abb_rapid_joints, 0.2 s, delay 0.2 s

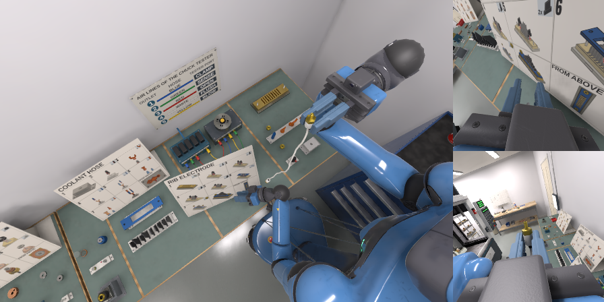R joints -12 83 112 80 -95 22, 386 72 798, -1 100 -3, 99 1 -13, 16. L joints -34 -10 123 -58 -102 23, 416 213 96, 47 68 -56, 32 -72 -61, 27. Torso joints 652. Base. Camera 316 291 1157, 30 -14 -94, -56 -83 -5
T_ROB_R: MoveAbsJ [-11.8,83.2,112.3,79.8,-94.6,22.4], vmax, fine, tool0;
T_ROB_R: g_MoveTo 16.3;
T_ROB_L: MoveAbsJ [-33.6,-10.2,123.3,-57.6,-102.2,22.7], vmax, fine, tool0;
T_ROB_L: g_MoveTo 27.3;
Set_torso [651.6];
Set_base [0.0,0.0,0.0];

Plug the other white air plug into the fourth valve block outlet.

T_ROB_R: g_MoveTo 0.3;
Set_base [-0.2,0.0,0.0];
